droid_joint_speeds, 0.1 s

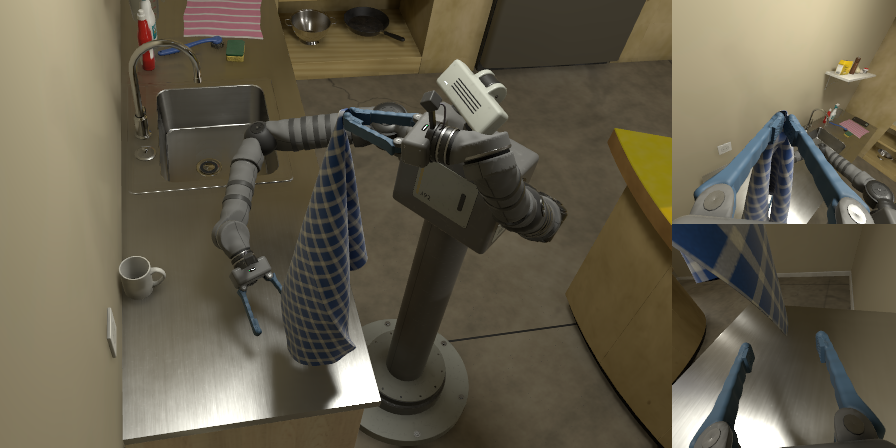R joints 69 54 -81 90 -52 48 -86, 610 -130 74, 23 89 -40, 97 -25 1, 98. L joints 129 5 -37 22 -99 103 -63, 557 -15 774, 17 -97 -18, -98 -18 0, 2. Camera 1343 523 1567, -55 -38 -75, -64 76 8

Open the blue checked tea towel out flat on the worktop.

[0.02, -0.28, -0.12, -0.04, 0.05, -0.39, 0.16, 0.26, 0.00, 0.00, 0.00, 0.00, 0.00, 0.00, 0.00, 0.97]
